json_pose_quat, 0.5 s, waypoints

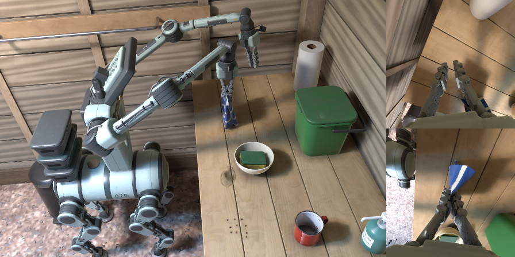R 590 25 976, -1 0 -100, 100 5 0, 3. L 742 249 988, 19 0 -98, 63 -77 12, 16. Camera 454 -1217 1935, -1 74 -67, 100 -4 -7
{"right": {"position": [0.590, 0.025, 0.976], "rotation": [0.003, -0.689, -0.724, 0.001], "gripper": 0.003}, "left": {"position": [0.742, 0.249, 0.988], "rotation": [0.034, 0.936, 0.338, 0.089], "gripper": 0.016}}

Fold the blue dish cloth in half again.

{"right": {"position": [0.591, 0.025, 1.002], "rotation": [-0.001, -0.689, -0.724, 0.003], "gripper": 0.002}}
